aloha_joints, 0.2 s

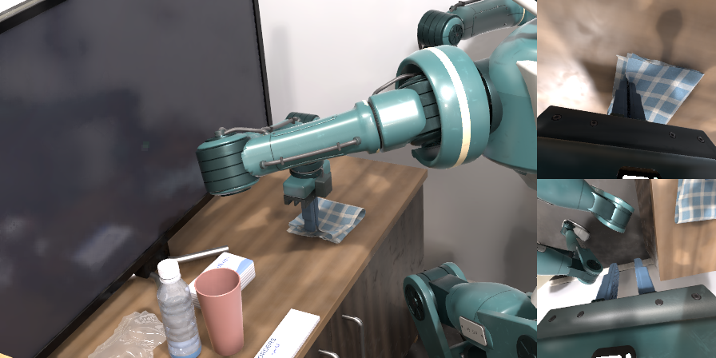R joints 90 -8 -83 107 92 -96 160, 249 112 695, 0 0 -100, 72 70 0, 26. L joints 51 78 -75 120 71 -74 87, 338 344 521, 0 0 -100, 69 -72 0, 2. Torso joints 92. Camera -954 711 1421, 84 -19 -51, -28 -95 -11
[0.887, 1.363, -1.309, 2.097, 1.240, -1.289, 1.526, 0.02, 1.566, -0.134, -1.451, 1.864, 1.599, -1.683, 2.800, 0.24, 0.092]

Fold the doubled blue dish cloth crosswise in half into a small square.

[0.880, 1.384, -1.310, 2.104, 1.241, -1.276, 1.516, 0.04, 1.566, -0.134, -1.451, 1.864, 1.599, -1.683, 2.800, 0.24, 0.092]
